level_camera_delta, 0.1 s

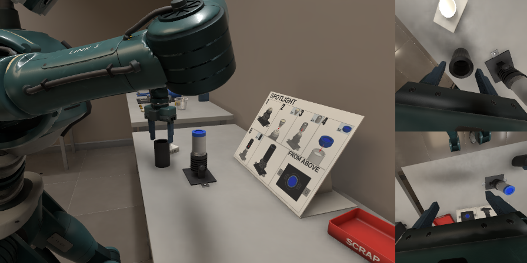R -7 88 577, 0 100 0, -33 0 94, 110. L -134 311 901, 1 100 0, 88 -1 -48, 70. Base. Camera 419, 0 30 95, 100 0 0

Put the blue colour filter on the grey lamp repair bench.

R500500500 L502467498500512501500 B500500500
